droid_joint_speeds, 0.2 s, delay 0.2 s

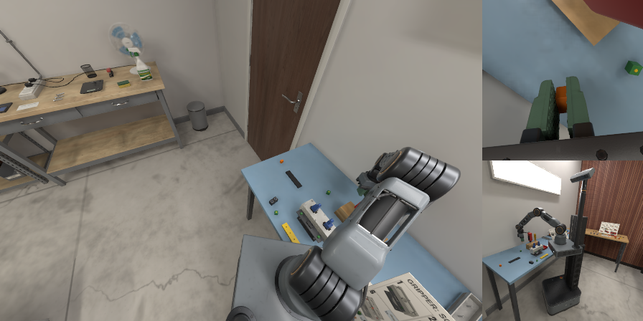R joints 38 52 80 -5 52 146, 468 -331 935, -11 0 -99, 1 100 0, 12. Torso joints 594. Base. Camera 15 178 1617, 63 10 -77, 16 -99 0

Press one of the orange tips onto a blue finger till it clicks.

[-0.12, -0.54, 0.47, -0.06, 0.04, -0.78, 1.00, 0.000, 0.000, 0.000, 0.00]
